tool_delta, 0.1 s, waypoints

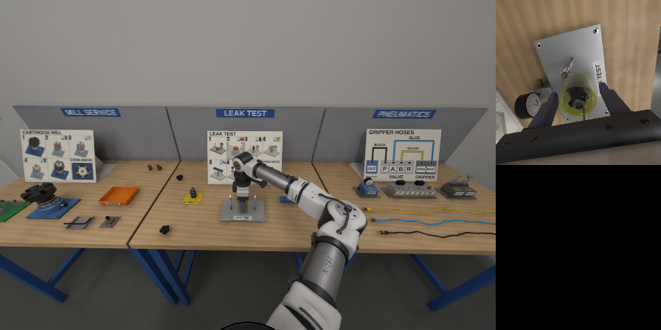R -21 568 524, -1 100 1, -2 1 -100, 72. Base. Head 0 34. Camera 621, 0 57 82, 100 0 0

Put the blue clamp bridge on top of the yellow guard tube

R500500457500501499500 B500500500 E501497
